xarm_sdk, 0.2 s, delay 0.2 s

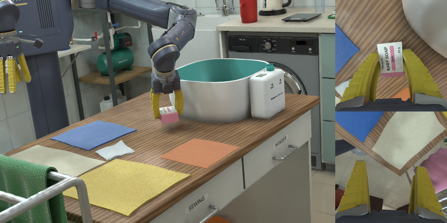R 592 -140 236, 0 0 -100, 91 -42 0, 110. L 592 339 58, -30 6 -95, 18 98 0, 56. Camera 2342 -215 634, -91 29 -30, 33 94 -10
right.set_servo_cartesian([592.0, -140.0, 236.2, -179.8, -0.1, 65.4])
right.set_gripper_position(850)
left.set_servo_cartesian([592.2, 339.4, 57.9, 179.9, -17.6, 169.4])
left.set_gripper_position(434)

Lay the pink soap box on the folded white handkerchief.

right.set_servo_cartesian([592.1, -140.2, 236.2, -179.8, -0.2, 65.4])
left.set_servo_cartesian([629.4, 260.5, 74.3, 180.0, -18.0, 177.2])
left.set_gripper_position(399)
